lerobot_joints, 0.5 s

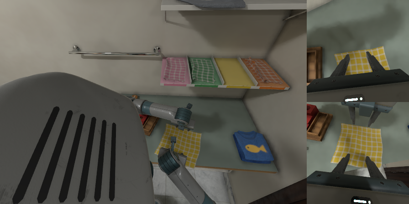R joints 32 3 -77 124 5 -105 55, 417 137 59, 50 27 -82, 48 -88 0, 64. L joints 46 37 -62 118 34 -105 91, 581 229 58, 35 20 -91, 48 -88 0, 68. Torso joints 721. Base. Camera 108 -82 834, 43 56 -71, 78 -63 -3
{"right_j1.pos": 31.8, "right_j2.pos": 3.4, "right_j3.pos": -76.9, "right_j4.pos": 123.9, "right_j5.pos": 4.7, "right_j6.pos": -105.2, "right_j7.pos": 54.7, "right_grip.pos": 50, "left_j1.pos": 46.0, "left_j2.pos": 37.3, "left_j3.pos": -62.5, "left_j4.pos": 117.9, "left_j5.pos": 33.9, "left_j6.pos": -104.8, "left_j7.pos": 91.1, "left_grip.pos": 53, "t1.pos": 720.9, "forward.pos": 0.0, "left.pos": 0.0, "turn_left.pos": 0.0}

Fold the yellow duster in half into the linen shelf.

{"right_j1.pos": 31.6, "right_j2.pos": 3.6, "right_j3.pos": -77.0, "right_j4.pos": 122.6, "right_j5.pos": 4.4, "right_j6.pos": -103.6, "right_j7.pos": 54.6, "right_grip.pos": 50, "left_j1.pos": 45.6, "left_j2.pos": 37.2, "left_j3.pos": -62.6, "left_j4.pos": 116.8, "left_j5.pos": 33.5, "left_j6.pos": -103.8, "left_j7.pos": 90.8, "left_grip.pos": 50, "t1.pos": 721.0, "forward.pos": 0.0, "left.pos": 0.0, "turn_left.pos": 0.0}
